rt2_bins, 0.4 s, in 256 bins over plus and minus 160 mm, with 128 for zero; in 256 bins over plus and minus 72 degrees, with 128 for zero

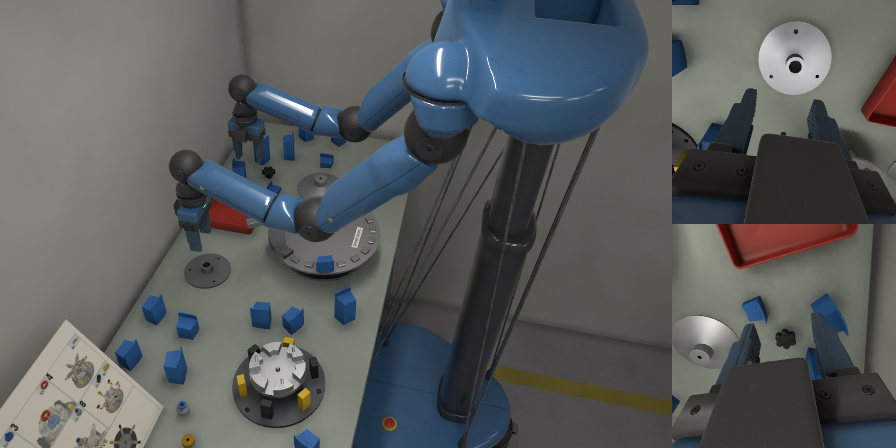R 620 -201 144, 0 1 -100, 100 -7 0, 56. L 622 159 145, 0 0 -100, 5 -100 0, 56. Base. Camera 66 1097 1159, 16 -72 -68, -97 -23 2

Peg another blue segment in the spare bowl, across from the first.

0 128 128 128 128 128 128 102 128 128 128 128 128 128 103 150 111 128
